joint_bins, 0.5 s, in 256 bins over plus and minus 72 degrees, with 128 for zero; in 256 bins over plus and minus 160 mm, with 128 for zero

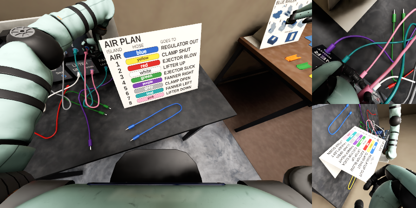R joints 57 107 -26 96 157 -79 -68, 484 -391 338, 64 -6 -77, 0 100 -8, 12, tips 14 22 91, 14 57 91, 5 37 62. L joints 98 35 -85 38 133 -147 5, 588 330 174, -33 90 -27, -5 27 96, 3, tips 16 -28 90, 15 -48 92, 6 -38 53. Torso joints 224. Base. Head 0 52. Camera 142 -1 480, 49 0 -87, 0 -100 0

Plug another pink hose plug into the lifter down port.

128 128 128 128 128 128 128 40 128 128 128 128 128 128 128 128 128 128 129 130 130 122 131 123 0 128 128 128 128 128 128 128 128 128 128 128 128 128 128 128
